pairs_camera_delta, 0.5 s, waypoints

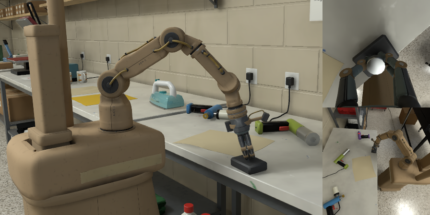R 270 144 1219, 30 94 14, -17 20 -97, 13, tips 0 -18 121, 10 9 122, -10 9 122. Camera 445, -4 -98 -20

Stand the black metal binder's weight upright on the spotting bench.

position x=+30 y=-61 z=-17 rotation rx=+0.1 ry=+0.2 rz=-0.7 grip=-13 thumb thumb_x=+0 thumb_y=+25 thumb_z=-12 index index_x=+0 index_y=-22 index_z=-12 middle middle_x=+0 middle_y=-23 middle_z=-12
